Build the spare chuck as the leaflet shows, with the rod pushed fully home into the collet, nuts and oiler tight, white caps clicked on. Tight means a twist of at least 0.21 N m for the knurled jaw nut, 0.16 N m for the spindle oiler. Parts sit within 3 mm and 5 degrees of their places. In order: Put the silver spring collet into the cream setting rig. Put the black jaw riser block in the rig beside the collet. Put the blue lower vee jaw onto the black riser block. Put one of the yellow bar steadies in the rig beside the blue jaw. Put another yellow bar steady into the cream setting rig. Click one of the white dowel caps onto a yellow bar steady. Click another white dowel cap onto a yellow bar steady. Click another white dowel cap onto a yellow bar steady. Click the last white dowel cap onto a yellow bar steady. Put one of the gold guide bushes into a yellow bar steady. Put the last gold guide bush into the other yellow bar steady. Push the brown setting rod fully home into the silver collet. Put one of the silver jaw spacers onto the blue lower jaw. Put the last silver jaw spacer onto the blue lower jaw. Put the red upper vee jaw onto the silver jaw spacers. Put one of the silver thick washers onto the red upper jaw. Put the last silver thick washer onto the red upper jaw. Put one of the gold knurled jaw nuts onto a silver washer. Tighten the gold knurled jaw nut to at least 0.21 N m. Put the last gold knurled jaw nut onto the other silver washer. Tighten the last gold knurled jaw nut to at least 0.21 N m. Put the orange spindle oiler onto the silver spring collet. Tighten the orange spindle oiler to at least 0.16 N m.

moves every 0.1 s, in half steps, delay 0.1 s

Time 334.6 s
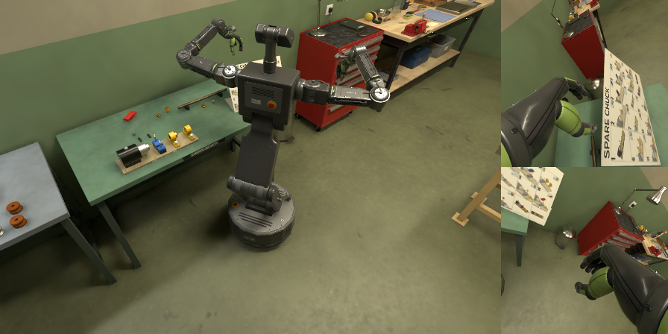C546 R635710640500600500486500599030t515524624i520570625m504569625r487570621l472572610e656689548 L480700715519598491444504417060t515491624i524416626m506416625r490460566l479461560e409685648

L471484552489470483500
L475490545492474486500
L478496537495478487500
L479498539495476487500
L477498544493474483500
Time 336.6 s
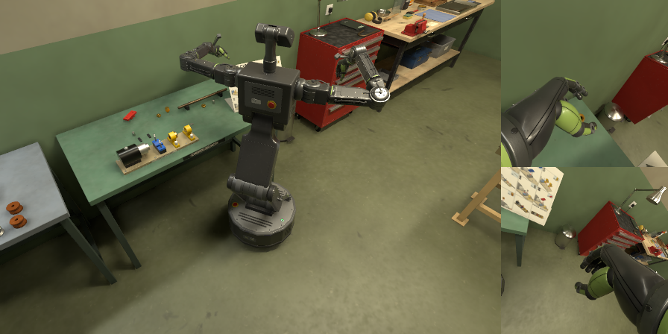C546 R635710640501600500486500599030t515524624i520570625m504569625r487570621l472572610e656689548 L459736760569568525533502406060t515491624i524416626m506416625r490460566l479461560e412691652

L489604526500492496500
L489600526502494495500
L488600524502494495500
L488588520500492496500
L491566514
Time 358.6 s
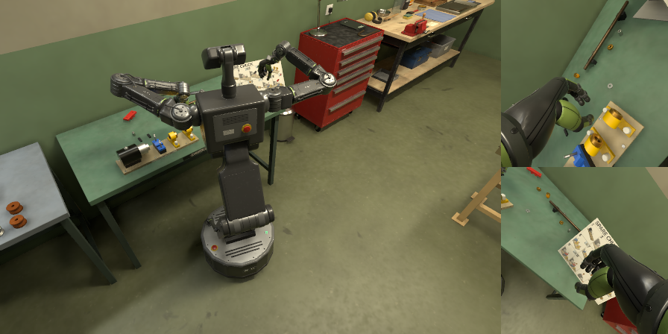C546 R524710640500600500425500566030t515524624i520570625m504569625r487570621l472572610e599689583 L403738598488599496524499403026t515474624i524433625m506433625r490460566l479461559e352668534

L436426478501528492500
L432428477500528494500
L427430477500530494500
L427432478501532492500
L427436478501532492500
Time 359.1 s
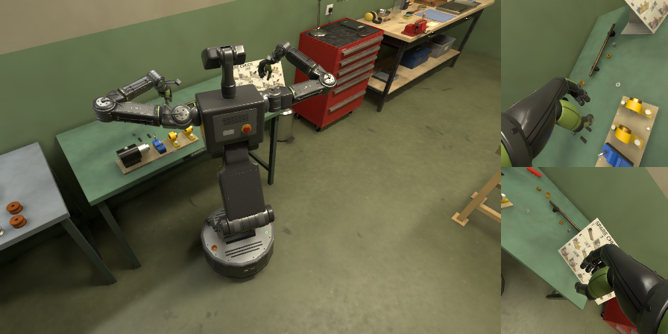C546 R524710640500600500425500566030t515524624i520570625m504569625r487570621l472572610e599689584 L384719593496600500497500400026t515474624i524433625m506433625r490460566l479461559e347679502

L436446478500528494500
L451456483499522496500
L472474488499514497500
L491490495
hold
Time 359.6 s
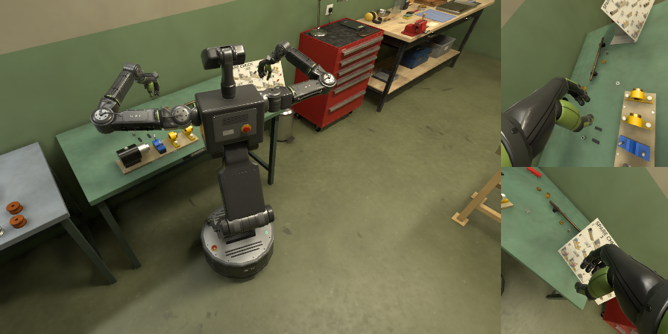C546 R524710640501600500425500566030t515524624i520570625m504569625r487570621l472572610e599689584 L372709589500600500480500402026t515474624i524433625m506433625r490460566l479461559e348683496

hold
hold
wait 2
L503500497
hold
hold
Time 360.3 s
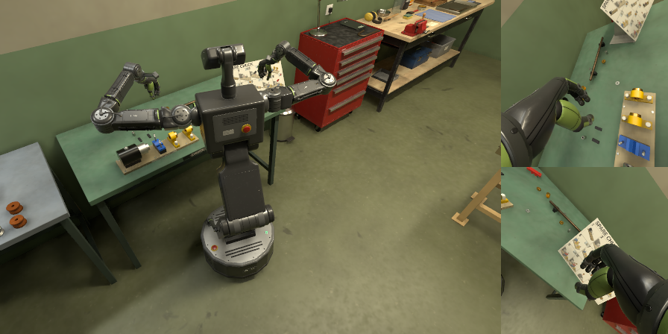C546 R524710640501600500425500566030t515524624i520570625m504569625r487570621l472572610e599689584 L373710589500600500480500402026t515474624i524433625m506433625r490460566l479461559e348683496

hold
B502503507
B507509522
B512516539
B516523552
B519527561
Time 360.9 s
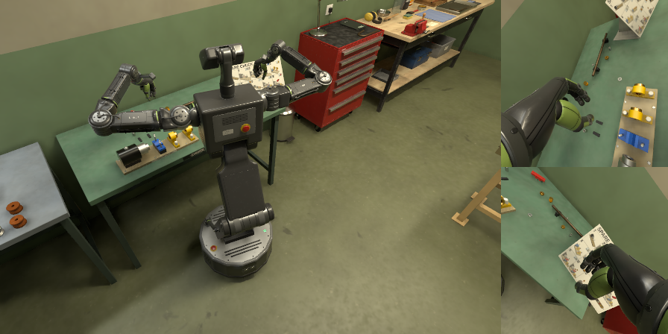C546 R504710646500600500419500558030t515524624i520570625m504569625r487570621l472572610e584689598 L360709580499600500491500400026t515474624i524433625m506433625r490460566l479461559e343683484

B520528565
B518527563
B516524555
B512518542
B508511526
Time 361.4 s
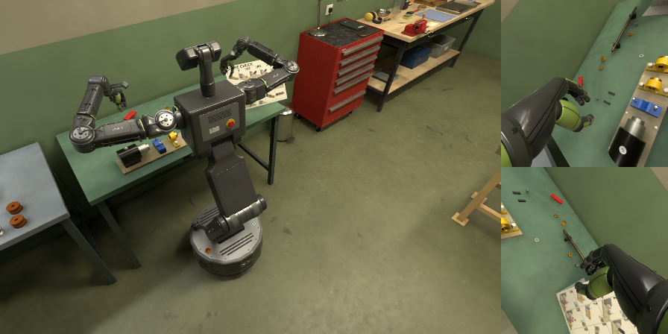C546 R461710652501600500408501540030t515524624i520570625m504569625r487570621l472572610e549689622 L333710557500600500511500401026t515474624i524433625m506433625r490460566l479461559e338683459

L509494502
hold
hold
hold
hold
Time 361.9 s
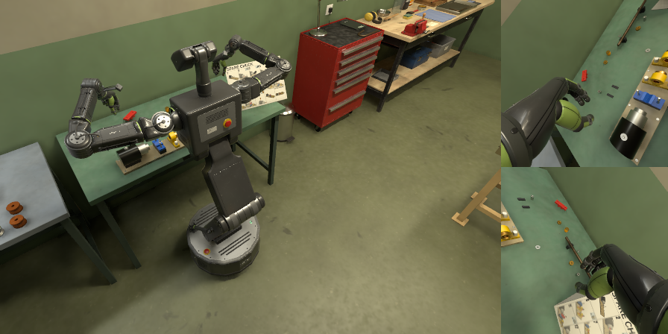C546 R457710652500600500407500538030t515524624i520570625m504569625r487570621l472572610e546689624 L331709554500600500514500401026t515474624i524433625m506433625r490460566l479461559e338683457

R480516515500506500500t500498500i501502500m500503500r500502500l500502500
R467538535500514500500t500495500i501504500m500505500r500505500l500505500
R459552549500518500500t500496500
R454558555500520500500i500502500
R451564558502520501500
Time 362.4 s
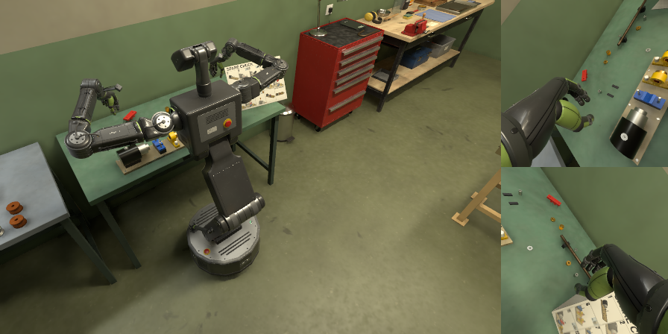C546 R449719660501600500412501547038t515520624i521573625m504574625r487574621l472576610e539692630 L330710554500600500514500401026t515474624i524433625m506433625r490460566l479461559e338683457

R451564556502520501500
R452566554502520501500
R452566554503520500500
R455570554503520500500
R456570552502518501500e446526521
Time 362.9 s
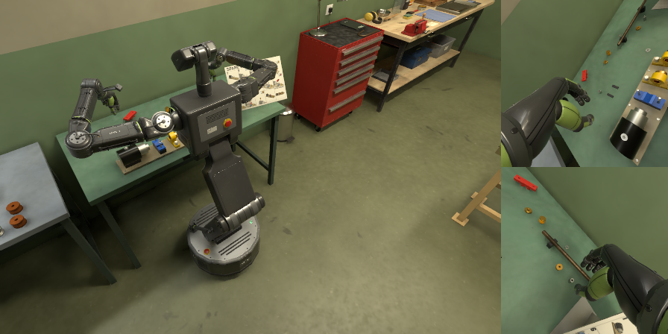C546 R435738676501600500422501562038t515520624i521573625m504574625r487575621l472577610e524699638 L331710554500600500514500401026t515474624i524433625m506433625r490460566l479461559e338683457

R458572551502518501500e445524518
R458572551502518501500
R459574549502516501500
R460572547502516501500
R468560541502514501500
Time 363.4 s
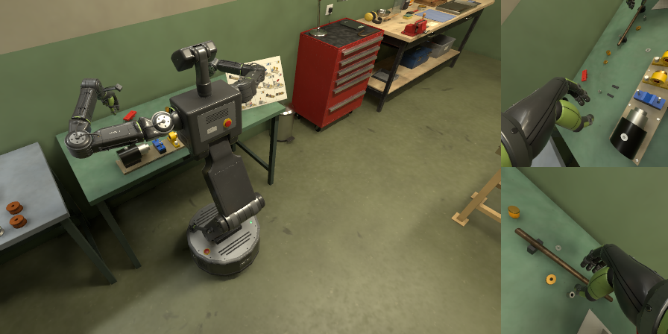C546 R423758690500600499433501574038t515520624i521573625m504574625r487575621l472577610e508707642 L331710554500600500514500401026t515474624i524433625m506433625r490460566l479461559e338683457

R477546530502512501500
R488524516
hold
hold
R503496500
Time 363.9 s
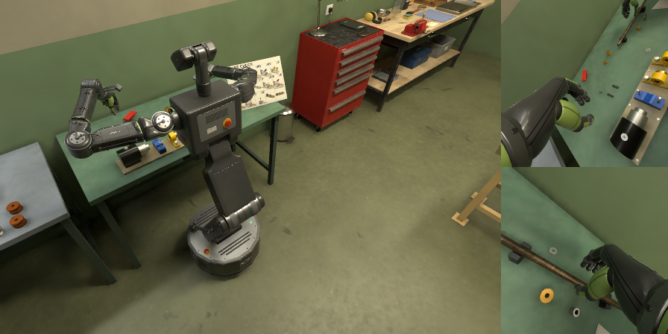C546 R419767696500600500438500578038t515520624i521573625m504574625r487575621l472577610e502710642 L331710554500600500514500401026t515474624i524433625m506433625r490460566l479461559e338683457

hold
hold
hold
hold
R497520495
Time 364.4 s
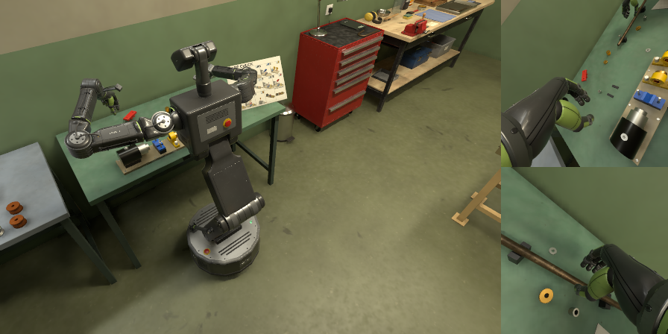C546 R419767696500600500438500578038t515520624i521573625m504574625r487575621l472577610e502710642 L330710554500600500514500401026t515474624i524433625m506433625r490460566l479461559e338683457

R495544491
R495558491
R498558496
R500550497
R501538498e490510497
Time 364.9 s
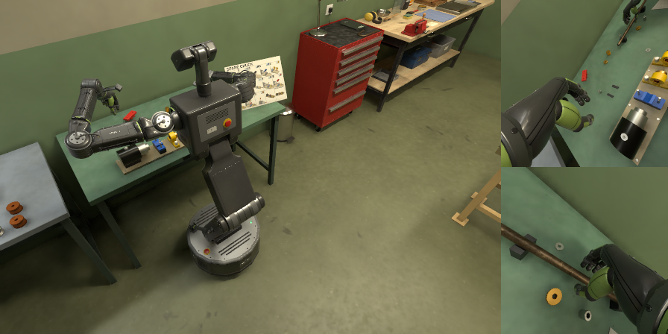C546 R417780694500600500438500578038t515520624i521573625m504574625r487575621l472577610e499717640 L330710554500600500514500401026t515474624i524433625m506433625r490460566l479461559e338683457

R501520498500500500500
R501504498
hold
Rt500505500i500495500m500495500r500495500l500496500
hold
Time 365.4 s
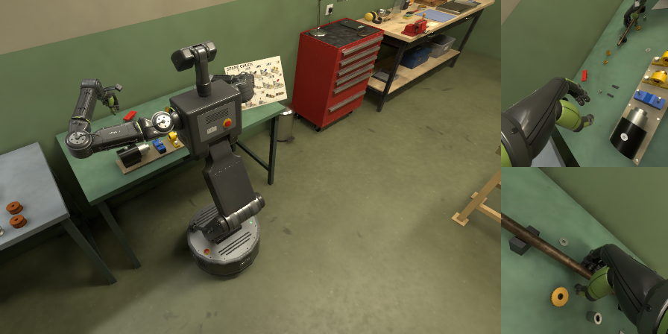C546 R417784694500600500438500578036t515521624i521572625m504573625r487573621l472576610e498717640 L331710554500600500514500401026t515474624i524433625m506433625r490460566l479461559e338683457

Rt500505500i500495500m500494500r500495500l500496500
Rt500504500i500495500m500494500r500495500l500495500
Rt500503500i500495500m500494500r500495500l500495500
Rt500504500i500495500m500494500r500495500l500494500
Rt500504500i500495500m500494500r500495500l500494500
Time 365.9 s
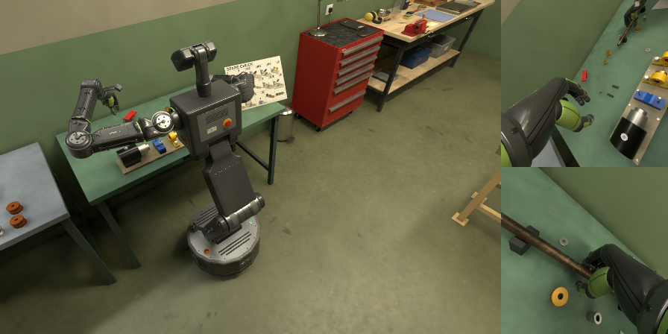C546 R417784694500600500438500578020t515528624i521564625m504563626r487565622l472567610e498717640 L330710554500600500514500401026t515474624i524433625m506433625r490460566l479461559e338683457

Rt500504500i500495500m500494500r500495500l500494500
Rt500504500i500495500m500494500r500495500l500494500
Rt500504500i500494500m500494500r500495500l500494500
Rt500504500i500494500m500494500r500495500l501494500
Rt500504500i500494500m500495500r500495500l501499499
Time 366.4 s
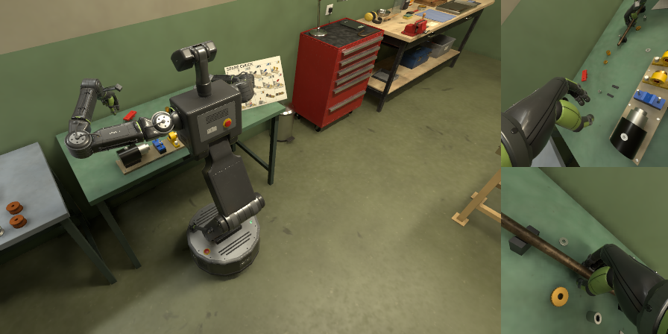C546 R417784694500600500438500578005t515534624i521555626m504553626r487557622l472559610e498717640 L330710554500600500514500401026t515474624i524433625m506433625r490460566l479461559e338683457

Rt500504500i500495499r500495500l501500499
Rt500505500i500498499r500496500
Rt500505500
Rt501510496i499494498m501496498r500495500
Rt502520491i499487495m501493496
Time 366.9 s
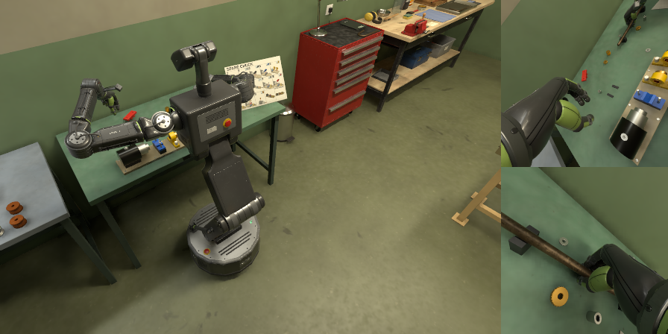C546 R417784694500600500438500578000t515539624i521553625m504549625r487551622l472560609e498717640 L331710554500600500514500401026t515474624i524433625m506433625r490460566l479461559e338683457

Rt503528486i498482492m501492495l500498499
Rt503525488l501497499
Rr501495498
hold
R500494500
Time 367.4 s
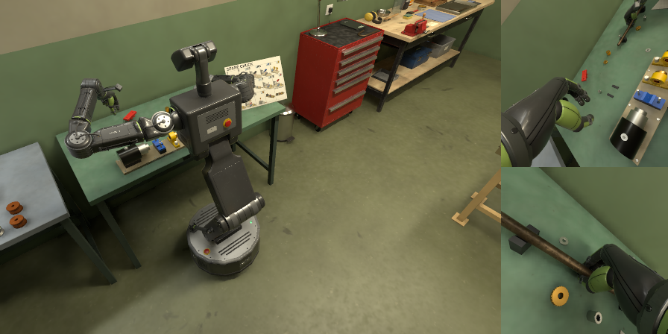C546 R417784694500600500438500578000t516542623i522551625m505546623r487547622l472559609e498717640 L331710554500600500514500401026t515474624i524433625m506433625r490460566l479461559e338683457

R500492500
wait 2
R500458500
R501422498
R500392500
R502378497
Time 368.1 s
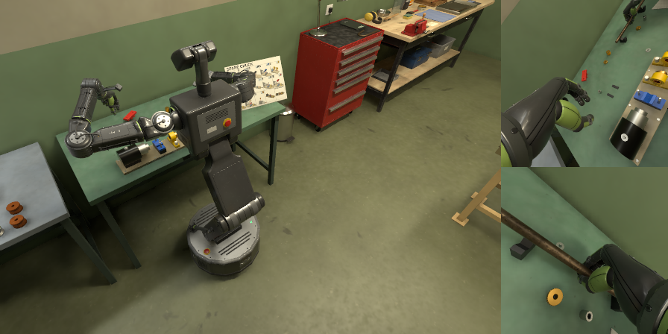C546 R417772695500600500438500578000t516542623i522551625m505545623r487547622l472559609e501712641 L330710554500600500514500401026t515474624i524433625m506433625r490460566l479461559e338683457

R500374497
R500378497e500454510
R500382497t501523489i497483492m500496498r501496498l502498500e498450509
R501382498e494452508 L501498498
R501382496e487456507
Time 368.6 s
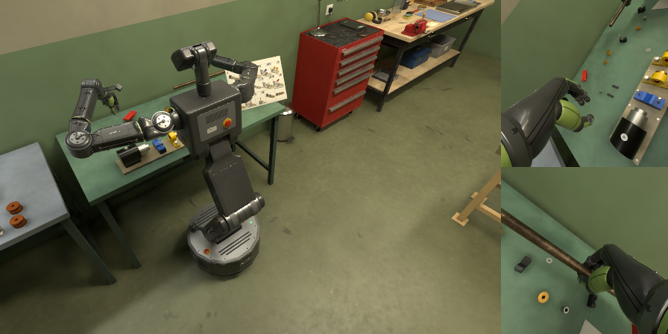C546 R417738695500600500438500578000t516542623i521551625m504545623r487546621l473558609e502700644 L331710554500600500514500401026t515474624i524433625m506433625r490460566l479461559e338683457

R501382496e485452506
R501382496500498500500
R502386497
R501400496
R501424496
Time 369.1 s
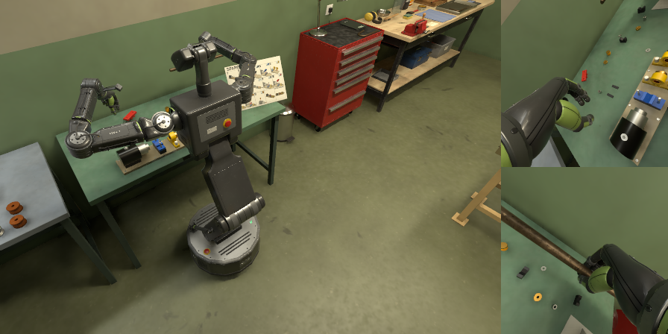C546 R417713694500600500437500578000t516542623i521551625m504545623r487546621l473558609e498688645 L331710554500600500514500401026t515474624i524433625m506433625r490460566l479461559e338683457

R502456497
hold
R501494498
hold
hold
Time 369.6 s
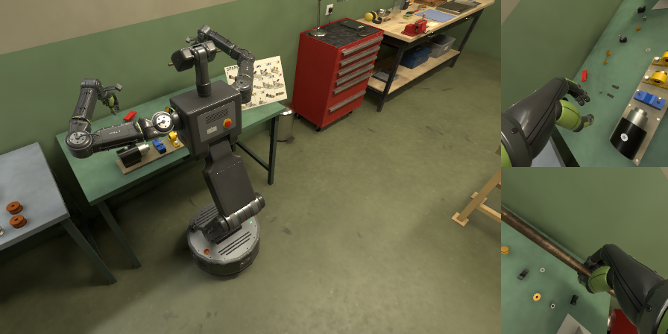C546 R417708694500600500437500578000t516542623i521551625m504545623r487546621l473558609e497686645 L331710554500600500514500401026t515474624i524433625m506433625r490460566l479461559e338683457

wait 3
R504492495
R504494495
Rt501522490l501497499
hold
hold
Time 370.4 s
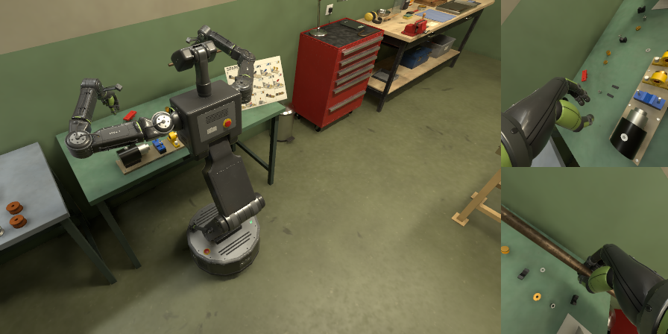C546 R417709694500600500437500578000t516542623i521551625m504545623r487546621l472558609e497686645 L331710554500600500514500401026t515474624i524433625m506433625r490460566l479461559e338683457

B500499496
B500495484
B501489467
R509492502 B502484452
B502481441
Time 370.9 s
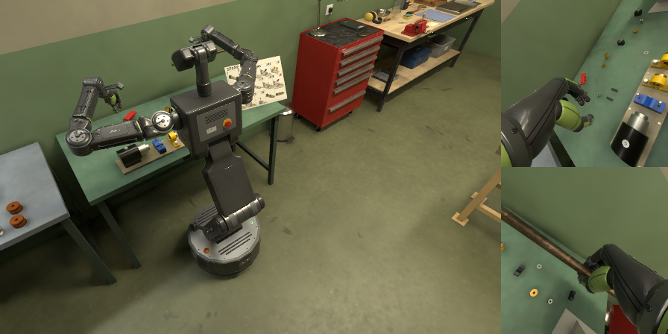C546 R430708697501600500443500582000t516542623i521551625m504545623r487546621l472557609e511686643 L334710564501600500507500400026t515474624i524433625m506433625r490460566l479461559e336683471

B501480435
B501480435
B501481441
B501484451
B501489465
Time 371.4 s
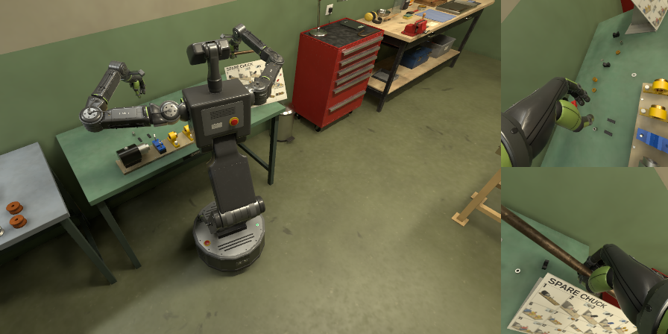C546 R481709706500600500464500593000t516542623i521551625m504545623r487546621l472557609e545686634 L357709598500600500484500401026t515474624i524433625m506433625r490460566l479461559e335684505

B501495482
hold
Rt500521490l503497499
hold
hold
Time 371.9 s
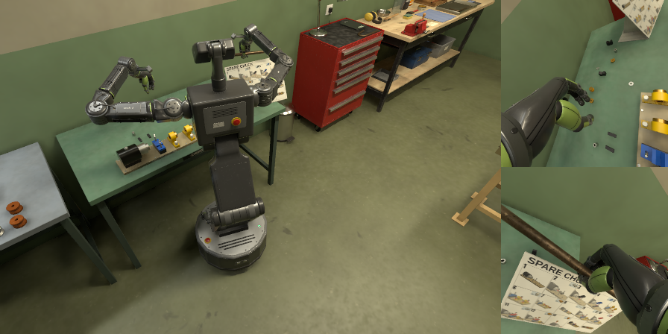C546 R490708706500600500468500595000t516542623i521551625m504545623r487546621l473557609e549686632 L361710604500600500479500402026t515474624i524433625m506433625r490460566l479461559e335684510

hold
Rr501498499l502498499
hold
hold
hold
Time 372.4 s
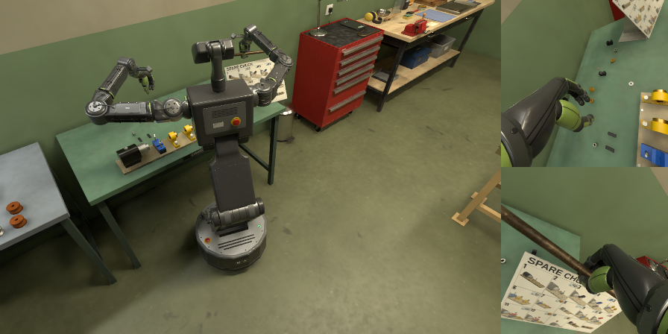C546 R491708706500600500468500595000t516542623i521551625m504545623r488546621l473557609e549686632 L362710604500600500479500402026t515474624i524433625m506433625r490460566l479461559e335683510

R488510473500494500500
R479528449500486500500
R473540434501482498500
R470540431502480501500
R468546431500480500500
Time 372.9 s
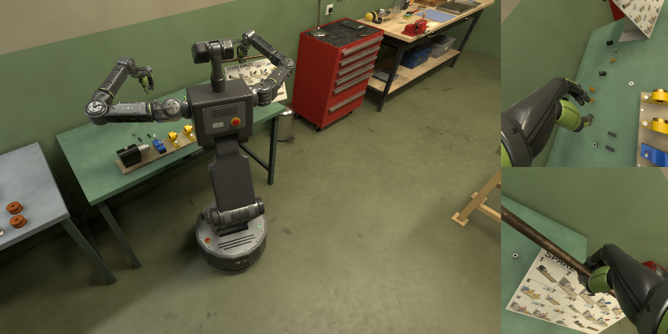C546 R486716695500600500458500591000t516542623i521551625m504545623r488546621l473557609e555692629 L361710604500600500479500402026t515474624i524433625m506433625r490460566l479461559e335683510

R467546428500480500500
R465550426500480500500
R465552426500482500500
R465552426500484500500t500521491l501499499e509520492
R469552429500488500500e504518495
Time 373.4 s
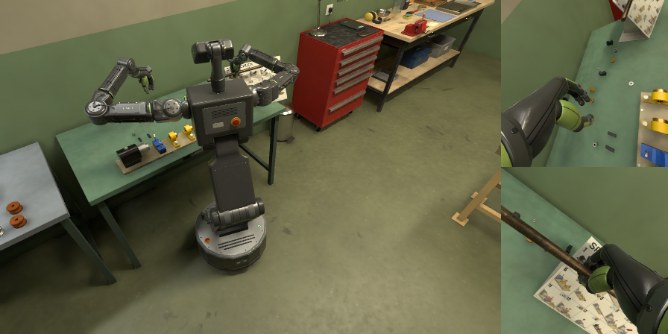C546 R476732676500600500442500582000t516542623i521551625m504545623r488546621l473557609e560699626 L361710604500600500479500402026t515474624i524433625m506433625r490460566l479461559e335683511

R471544440500490500500e501518498
R477538448498492499500
R480534453
R479534455500496500500
R479534455
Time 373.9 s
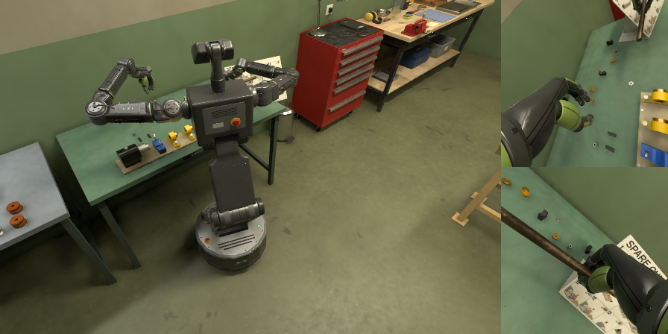C546 R469746661500600499437500577000t516541623i521551625m504545623r488546621l473558608e559705626 L361710604500600500479500402026t515474624i524433625m506433625r490460566l479461559e335683511

R480536453
R480536453
R479536455
R479536455501498498500
R479538455
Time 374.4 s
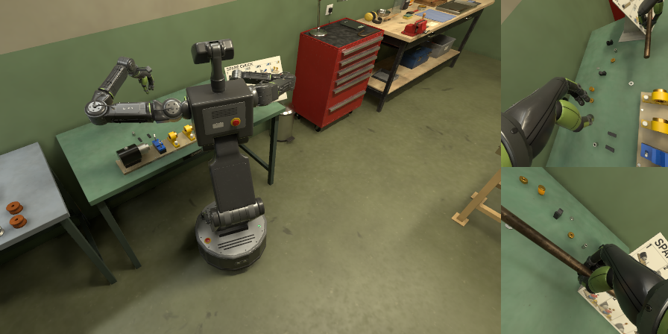C546 R462757649500600499436500576000t515541623i521551625m504545623r488546621l473558608e555712626 L361710604500600500479500402026t515474624i524433625m506433625r490460566l479461559e335683511

R481536456
R481536454
R481536456
R481538456e475530498
R480534458e475528498
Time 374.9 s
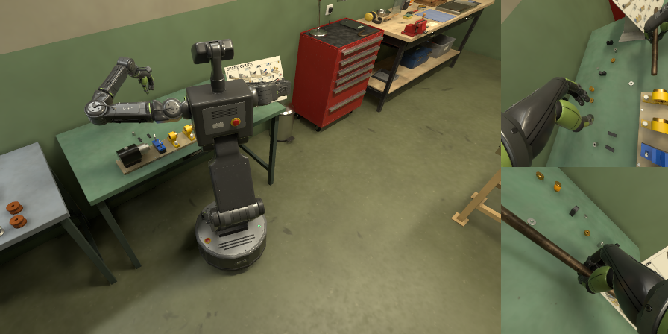C546 R456769637500600499435500576000t515541623i521551625m504544623r488546621l473558608e549721626 L361710604500600500479500402026t515474624i524433625m506433625r490460566l479461559e335683511

R485528463e478526497
R492514479e486516498
R499498491e496504501
Re499498502
hold
